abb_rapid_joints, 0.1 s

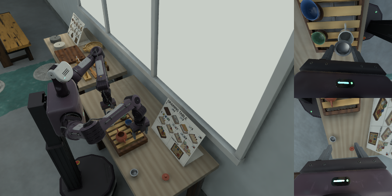R joints 147 46 -136 104 -82 35 30, 465 -293 314, 0 0 -100, 97 25 0, 73. L joints 114 33 -111 135 -71 9 -72, 318 99 159, 0 1 -100, -99 -14 0, 59. Torso joints 730. Base. Camera 268 -1129 1440, 20 70 -69, 96 -29 -1
T_ROB_R: MoveAbsJ [147.4,45.8,-136.4,103.8,-81.7,34.9,30.2], vmax, fine, tool0;
T_ROB_R: g_MoveTo 73.0;
T_ROB_L: MoveAbsJ [114.2,32.6,-110.6,134.5,-71.3,9.4,-71.9], vmax, fine, tool0;
T_ROB_L: g_MoveTo 58.6;
Set_torso [730.0];
Set_base [0.0,0.0,0.0];

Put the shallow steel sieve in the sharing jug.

T_ROB_R: MoveAbsJ [147.5,45.8,-136.4,103.8,-81.8,35.0,30.2], vmax, fine, tool0;
T_ROB_L: MoveAbsJ [113.0,28.9,-109.5,133.3,-70.6,9.0,-69.1], vmax, fine, tool0;
T_ROB_L: g_MoveTo 52.6;
